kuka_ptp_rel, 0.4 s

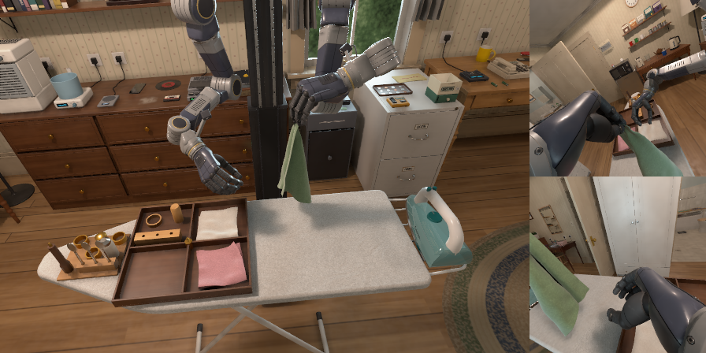R joints 44 -14 -16 97 62 -70 -31, 409 -128 1054, 9 76 -64, 99 0 14, 28, tips 15 25 124, 21 68 125, 4 68 125, -12 69 122, -28 71 109. L joints -15 27 25 104 60 -115 -48, 406 43 1248, -6 -45 -89, -22 88 -43, 0, tips 13 -42 124, 22 -48 125, 4 -49 126, -13 -47 122, -28 -49 109. Torso joints 838. Base. Camera 1123 -77 1649, -77 3 -64, 8 100 -5

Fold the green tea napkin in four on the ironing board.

R: PTP_REL {A1 9.22, A2 1.57, A3 -7.34, A4 -1.82, A5 -0.91, A6 -3.72, A7 -0.24}
R: GRIP(27.9)
L: PTP_REL {A1 1.94, A2 -0.50, A3 -3.01, A4 -0.17, A5 1.26, A6 0.96, A7 0.22}
